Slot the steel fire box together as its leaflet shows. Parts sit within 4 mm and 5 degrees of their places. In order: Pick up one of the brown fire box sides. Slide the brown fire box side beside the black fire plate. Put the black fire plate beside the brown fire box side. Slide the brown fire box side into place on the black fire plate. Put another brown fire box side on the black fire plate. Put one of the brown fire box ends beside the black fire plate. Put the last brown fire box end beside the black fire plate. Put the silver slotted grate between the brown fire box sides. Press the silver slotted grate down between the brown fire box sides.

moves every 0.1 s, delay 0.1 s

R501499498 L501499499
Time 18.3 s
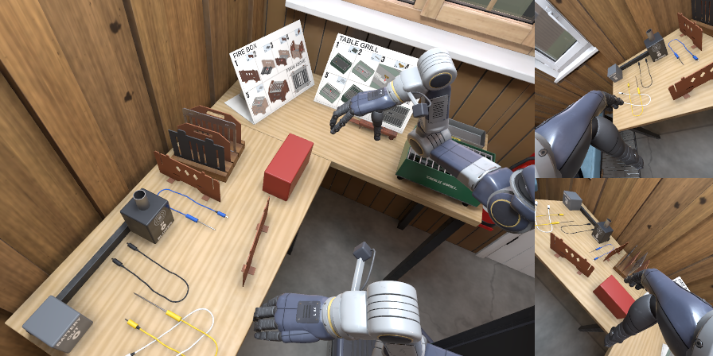C552 R573640402500600500402500518096t515488623i521606624m504606625r487607622l472604602e635654415 L526656288500600500598500482096t515512623i521394624m504394625r487393622l472396602e585673278

R501497498 L501497499
R501490499e499491500 L501491498e500491500
R501482499e500483500 L501483498e500483500
R501476498e499478500 L501476498e499478500
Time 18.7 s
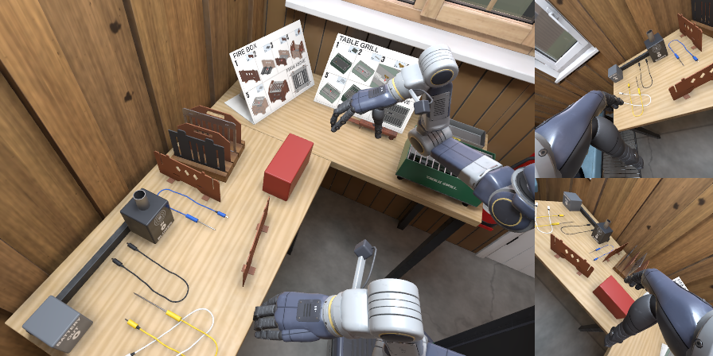C552 R573637402500600500402500517096t515488623i521606624m504606625r487607622l472604602e635652415 L526653288500600500598500482096t515512623i521394624m504394625r487393622l472396602e585671278

R502474498e498476500 L502474499e498476500
R501476498e498478500 L501476499e499477500
R500479499e499480500 L501480498e500480500
R501480499e499481500 L501481498e500481500
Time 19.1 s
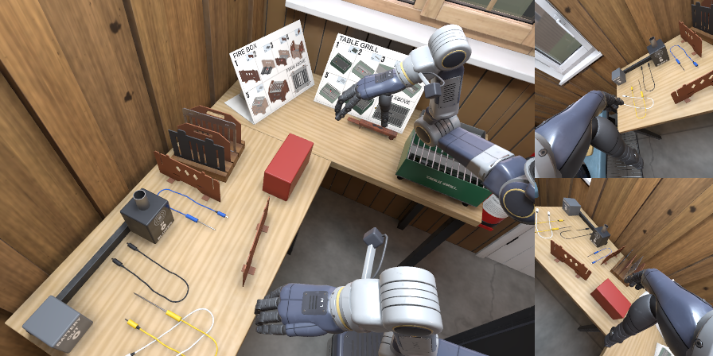C552 R573626402500600500402500518096t515488623i521606624m504606625r487607622l472604602e635640415 L526642288500600500598500482096t515512623i521394624m504394625r487393622l472396602e585659278

R501480499e500481500 L501481499e500481500
R501483498e501484499 L501483499e501483499
R501490498e502490499 L501490498e503489499
L501497498
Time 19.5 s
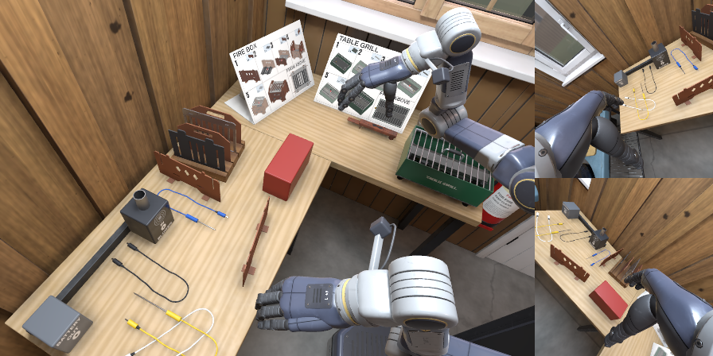C552 R573619402500600500402500518096t515488623i521606624m504606625r487607622l472604602e635633415 L526635288500600500598500482096t515512623i521394624m504394625r487393622l472396602e585652278

hold
hold
hold
hold
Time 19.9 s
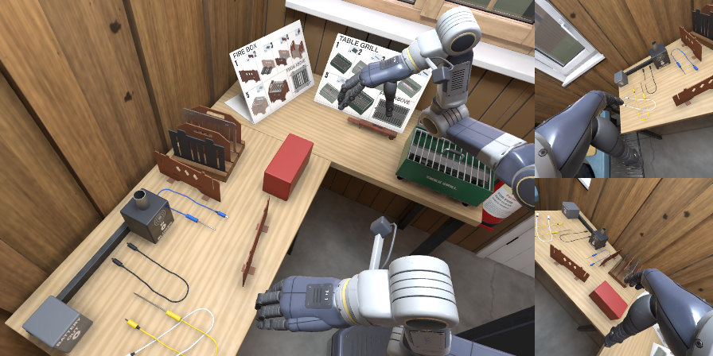C552 R573619402500600500402500518096t515488623i521606624m504606625r487607622l472604602e635633415 L526635288500600500598500482096t515512623i521394624m504394625r487393622l472396602e585652278

R502498498 B501500500
B506499499
B513497499
B519495498
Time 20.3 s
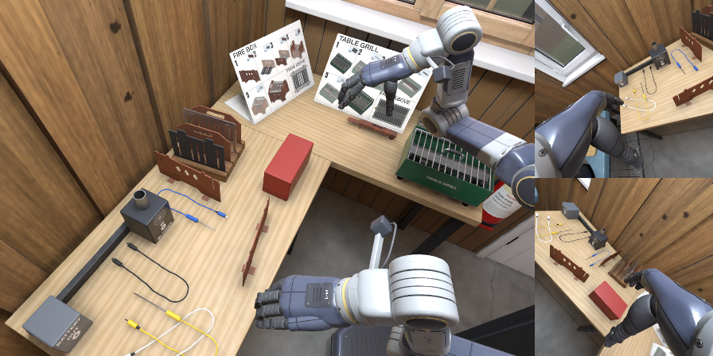C552 R572619403500600500402500518096t515488623i521606624m504606625r487607622l472604602e635633415 L526635288500600500598500482096t515512623i521394624m504394625r487393622l472396602e584652278

B525494497
B531492497
B537491496
B541490496
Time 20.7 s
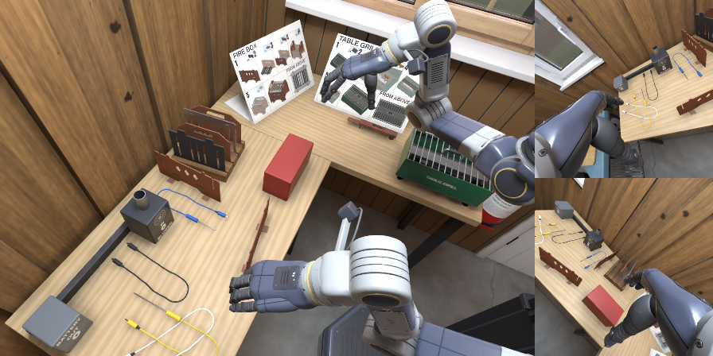C552 R561619409500600500402500518096t515488623i521606624m504606625r487607622l472604602e625633420 L513635295500600500598500481096t515512623i521394624m504394625r487393622l472396602e574652283

B545490495
B548489495
B551488494
B553487494
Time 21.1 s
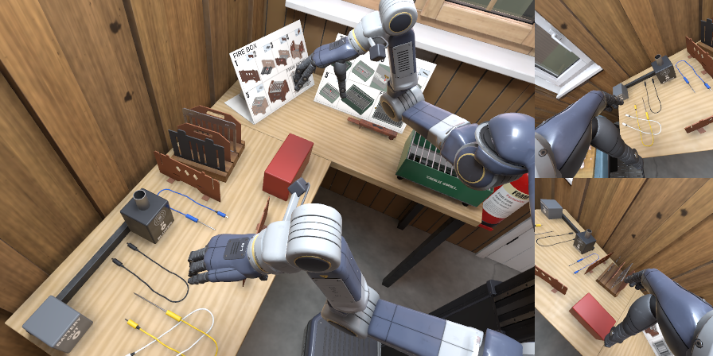C552 R544619419500600500402500520096t515488623i521606624m504606625r487607622l472604602e609633429 L494635306500600500598500480096t515512623i521394624m504394625r487393622l472396602e555651293

B554487494
B554487495
B554487495
B552487494
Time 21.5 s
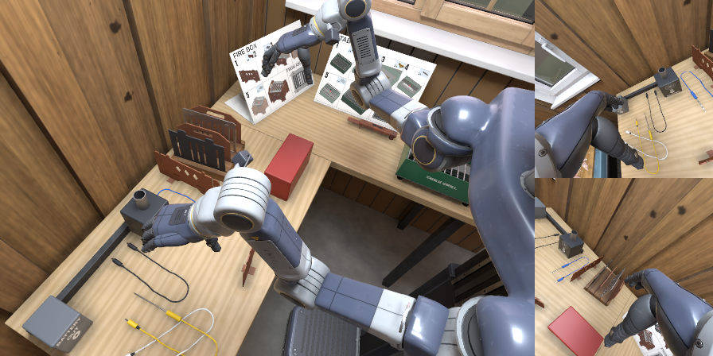C552 R523619432500600500402500522096t515488623i521606624m504606625r487607622l472604602e589633440 L472635319500600500598500478096t515512623i521394624m504394625r487393622l472396602e533652305

B550488494
B548489495
B545489496
B540490496
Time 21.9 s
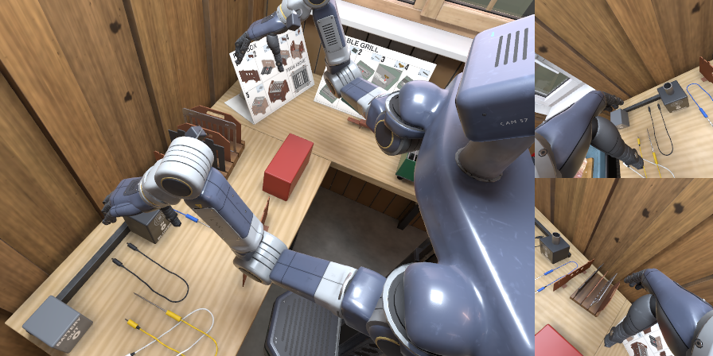C552 R505619443500600500403500523096t515488623i521606624m504606625r487607622l472604602e570633451 L451635332500600500597500477096t515512623i521394624m504394625r487393622l472396602e512652317

B535492496
B530493497
B524494497
B518496498
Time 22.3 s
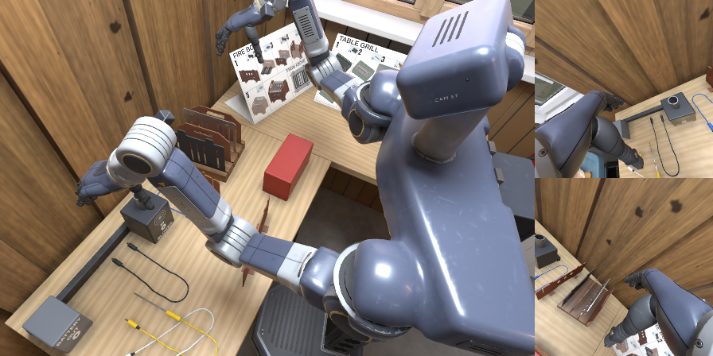C552 R491619452500600500403501525096t515488623i521606624m504606625r487607622l472604602e555633460 L437635341500600500597500475096t515512623i521394624m504394625r487393622l472396602e495652327

B511497499
B505498500
hold
hold
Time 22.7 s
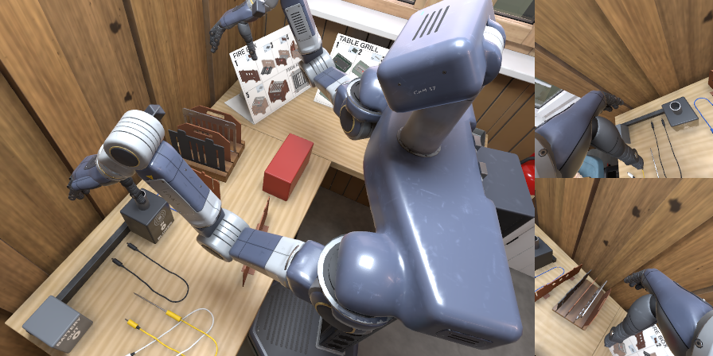C552 R489619453500600500403501525096t515488623i521606624m504606625r487607622l472604602e552633462 L434635343500600500597500475096t515512623i521394624m504394625r487393622l472396602e492652328

hold
hold
hold
hold
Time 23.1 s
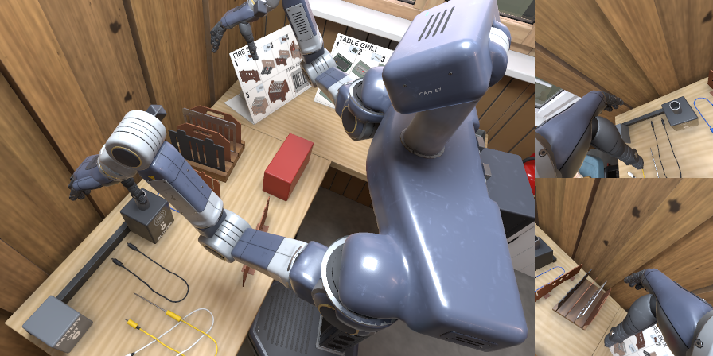C552 R489619453500600500403500525096t515488623i521606624m504606625r487607622l472604602e552633462 L434635343500600500597500475096t515512623i521394624m504394625r487393622l472396602e492652328

hold
hold
hold
hold
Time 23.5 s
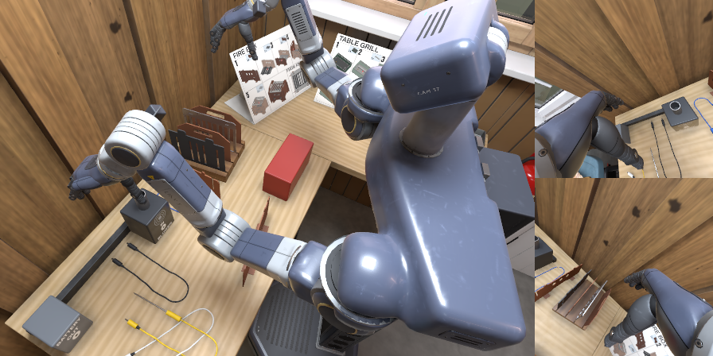C552 R489619453500600500403500525096t515488623i521606624m504606625r487607622l472604602e552633462 L434635343500600500597500475096t515512623i521394624m504394625r487393622l472396602e492651328

hold
Li501500500r500516501l500505502
Li502500500m501500500r500543492l502529507
Lm502500500r502563465l506558492
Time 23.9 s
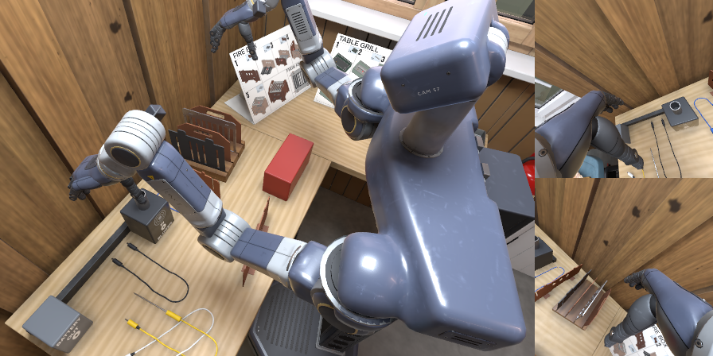C552 R489619453500600500403500525096t515488623i521606624m504606625r487607622l472604602e552633462 L434635343500600500597500475096t515512623i522395624m504394625r487412622l472404606e492652328

Li502500500r503549448l507559464
Lr502523457l505535455
Lr501504479l501509465
hold
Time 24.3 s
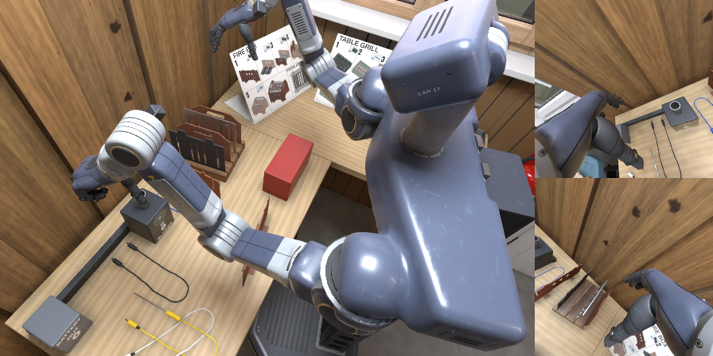C552 R489619453500600500403500525096t515488623i521606624m504606625r487607622l472604602e552633462 L434635343500600500597500475096t515512623i524395624m506394625r490460571l478462565e492652328

Lr500500498
Lr500499496l501499498
Ri501500500m501500500r500484501l500495502 Lr500500498
Ri502500500r500456492l502471507 Lr500500498
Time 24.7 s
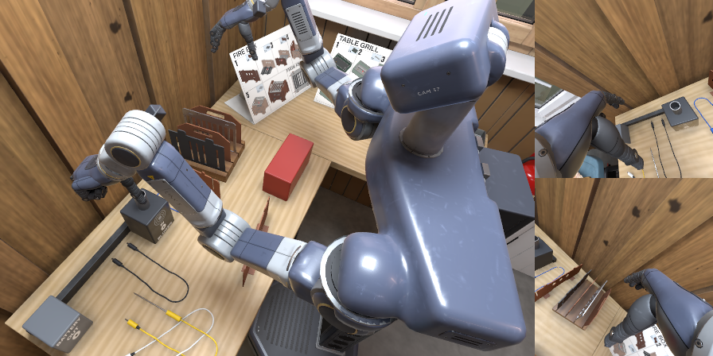C552 R489619453500600500403500525096t515488623i521606624m504606625r487606622l472604602e552633462 L434635343500600500597500475096t515512623i524395624m506394625r490460567l479461560e492652328

Rm502500500r502437465l506442491
Ri502500500r503451448l507441464
Rr502477457l505466455
Rl501492465
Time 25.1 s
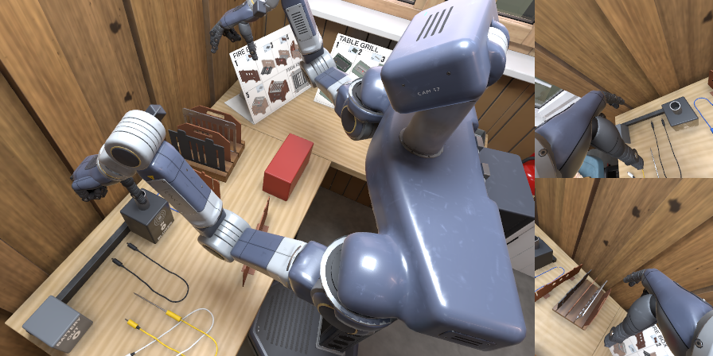C552 R489619453500600500403500525096t515488623i523605624m506606625r490540581l479540584e552633462 L434635343500600500597500475096t515512623i524395624m506394625r490460567l479461560e492652328

Rl500500488
Rt500501500m500499500r500500498l501500498 Lt500499500i500501500m500501500
R499502497500497500500r500500498l501500498 L507503501501501502500
R497505495500493500500t500502501i500496501m500498500r500501496e504502500 L514508504502502504500t500498501i500504501m500502500
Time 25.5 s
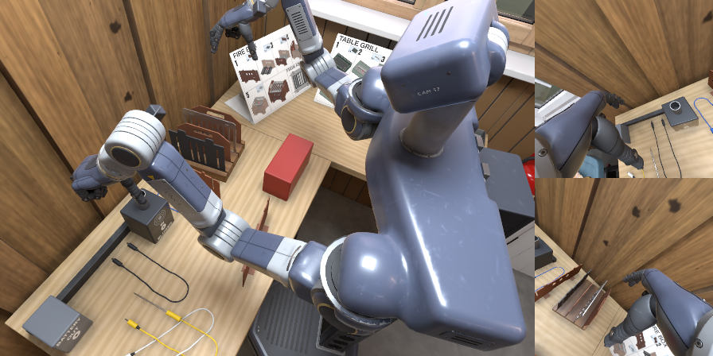C552 R489619453500600500403500523096t515489623i524605624m506606625r490539569l479539562e552633461 L435636343499600500597501475096t515511623i524396624m506394625r490460567l479461560e493653328

R493511493500487500500t500505501i500494501m500495500e510502502 L527517510504503506500t500495501i500505501m500505500
R489516491500481500500t500507501i500493501m500493500l500500499e513503502 L540525515506505509500t500493501i500507501m500507500
R486520489500477501500t500508501i500494500m500495500e511503501 L547529519507507512500t500493501i500506500m500505500
R485522487500475501500t500508500i500493500m500493500e506506500 L548530520507507513500t500492500i500507500m500507500
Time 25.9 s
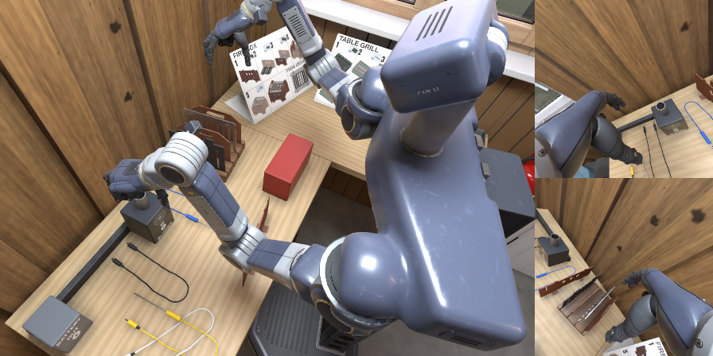C552 R484625450501600500400501501089t515495624i524598626m506600625r490540566l479539560e556634462 L447644349488599507594514470089t515506624i524402626m506400625r490460567l479461560e503664328

R484524487500474500500t500505500i500496500m500489500e495511497 L546531519507508512500t500495500m500510500
R482523487500474500500t500506500i500494500m500493500e488512494 L543530517507509511500t500494500i500507500m500507500
R482523487500474501500t500510500i500490500m500489500 L540527514505512509500t500495500m500511500
R484523487500474501500i500496500m500498500 L536524511504515507500t500493500i500506500m500507500
